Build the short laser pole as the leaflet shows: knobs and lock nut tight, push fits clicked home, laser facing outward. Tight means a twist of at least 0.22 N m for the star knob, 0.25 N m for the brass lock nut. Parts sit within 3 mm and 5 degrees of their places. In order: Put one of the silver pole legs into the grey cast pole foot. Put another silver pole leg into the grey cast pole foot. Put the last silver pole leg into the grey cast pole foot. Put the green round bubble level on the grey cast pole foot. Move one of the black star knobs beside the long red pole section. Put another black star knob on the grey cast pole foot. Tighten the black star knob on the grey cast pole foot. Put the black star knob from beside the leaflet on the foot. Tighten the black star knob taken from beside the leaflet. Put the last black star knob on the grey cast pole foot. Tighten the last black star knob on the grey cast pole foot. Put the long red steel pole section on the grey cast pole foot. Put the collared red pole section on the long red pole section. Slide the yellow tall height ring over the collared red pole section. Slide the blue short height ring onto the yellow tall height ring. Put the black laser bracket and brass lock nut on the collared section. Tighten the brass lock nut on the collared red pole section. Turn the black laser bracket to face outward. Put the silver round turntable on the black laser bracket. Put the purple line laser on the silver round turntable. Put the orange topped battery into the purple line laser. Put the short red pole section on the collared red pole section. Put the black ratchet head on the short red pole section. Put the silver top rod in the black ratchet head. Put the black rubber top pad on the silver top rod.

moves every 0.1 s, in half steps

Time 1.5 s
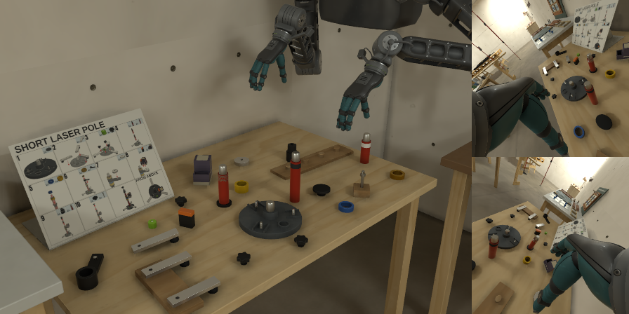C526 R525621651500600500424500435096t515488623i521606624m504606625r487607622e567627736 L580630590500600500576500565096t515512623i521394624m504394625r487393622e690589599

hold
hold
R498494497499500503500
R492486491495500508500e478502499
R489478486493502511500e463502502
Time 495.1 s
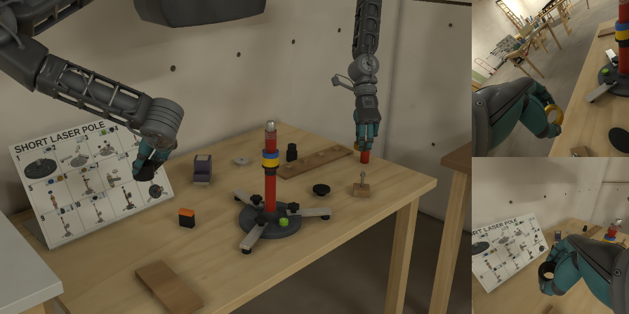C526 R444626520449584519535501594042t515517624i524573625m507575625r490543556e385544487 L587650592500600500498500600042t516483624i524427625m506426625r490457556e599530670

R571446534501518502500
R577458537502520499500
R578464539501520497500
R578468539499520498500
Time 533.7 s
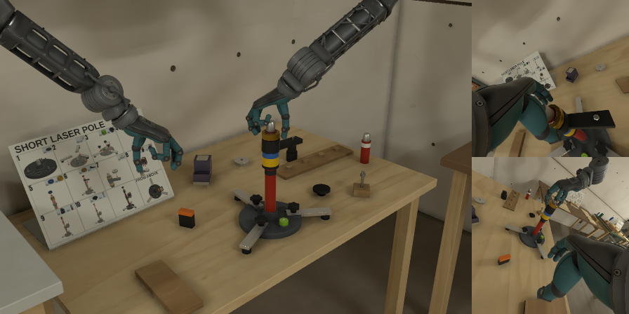C526 R448635532500600500598500518066t515506624i524587625m507587625r490541566e370518503 L519630570500600500591500458065t515493625i523414626m506414626r490460566e603533596

L496500500500414500500
L497500499500414500500
L497500499498414501500
L497498499498416501500
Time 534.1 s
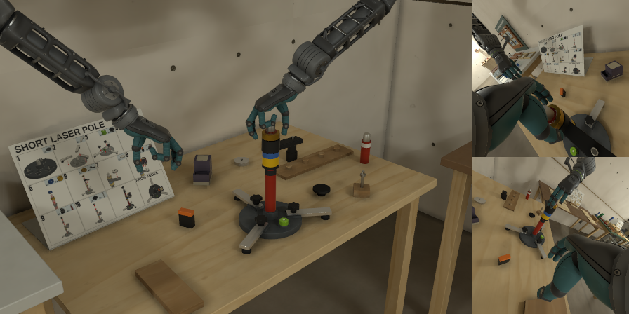C526 R448635531500600500598500518066t515506624i524587625m507587625r490541566e370518503 L518630570500600501597500522065t515493625i523414626m506414626r490460566e606536616

L497498499500418500500
L501502497499420498500
L503502498498422497500
L504500500498422497500
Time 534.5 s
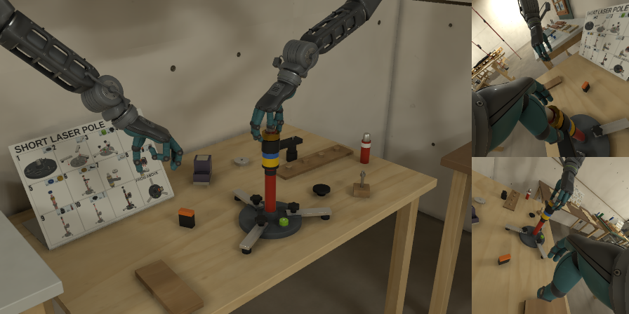C526 R447635532500600500598501518066t515506624i524587625m507587625r490541566e370518503 L518630570500600501568499574065t515493625i523414626m506414626r490460566e597546641

L503502498499418498500
L501502497499416498500
L501500497498430497500
L502500499498450497500
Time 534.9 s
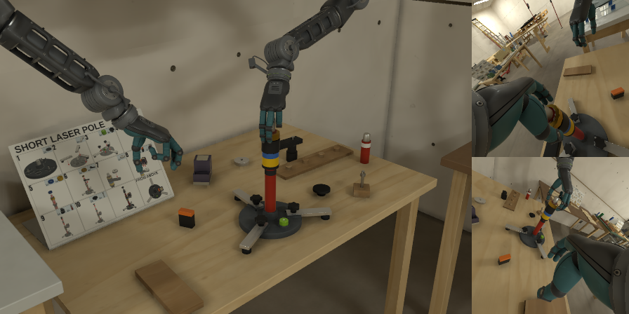C526 R447635532499600500598501518066t515506624i524587625m507587625r490541566e370518503 L518630569499600501516499599065t515493625i523414626m506414626r490460566e583554657

L503500498499472498500
hold
hold
hold
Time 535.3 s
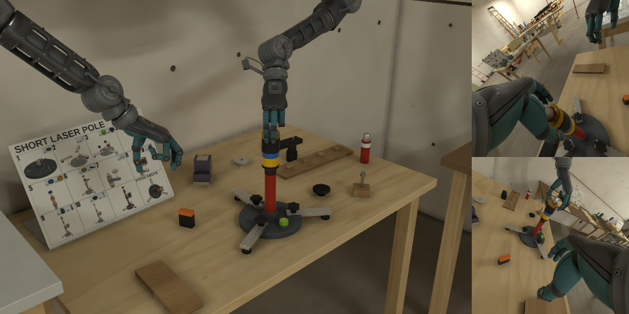C526 R448635532500600500598501518066t515506624i524587625m507587625r490541566e370518503 L519630569500600501504499600065t515493625i523414626m506414626r490460566e579556659

Lt500496500i500504500m500505500
hold
Lt500496500i500504500m500505500
Lt500496500i500505500m500505500
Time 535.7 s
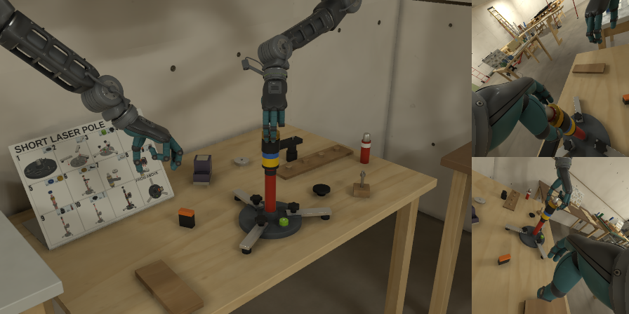C526 R447635532500600500598501518066t515506624i524587625m507587625r490541566e370518503 L519630569500600501504499600056t515489625i523418626m506419626r490460566e579556658

Lt500496500m500505500
Lt500496500i500505500m500506500
Lt500496500i500505500m500506500
Lt500496500i500505500m500503500
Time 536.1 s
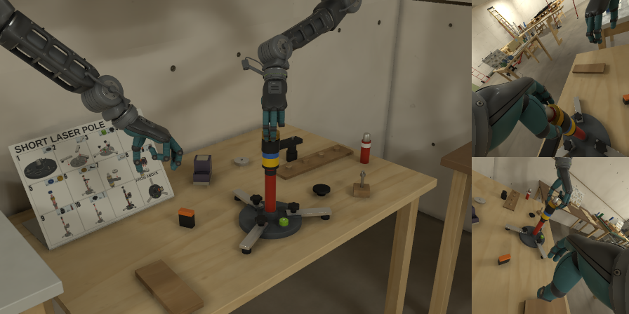C526 R447635532500600500598501518066t515506624i524587625m507587625r490541566e370518503 L519630569500600501504499600046t515485625i523424626m506424626r490460566e579556658

L500500500500502500500t499500500i500506500m500500499
L500500500500508500500i500505500
L500500500500518500500t500496499i500502499m500504499
L501500502500528500500t501486498i500504499m500508499r500500498
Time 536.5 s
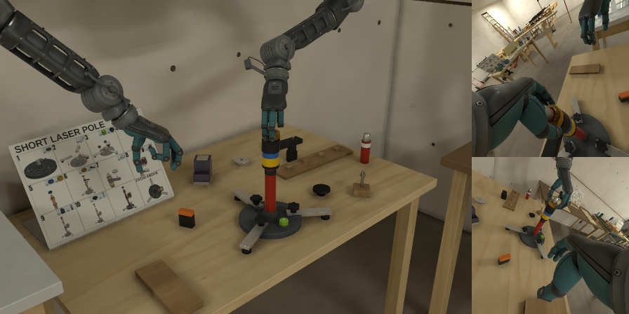C526 R447635532500600500598501518066t515506624i524587625m507587625r490541566e370518503 L519630569500600500514500599044t515485624i523427625m506425625r490460566e581555658

L501502502500536500500t501479496i499507498m500510498r500500497e537480477
L500500500500540500500t500479496i499509498m500510497r500500497
L500500500500542500500t500479496i499510498m500512497r500500497
L500500500500542500500r500500497
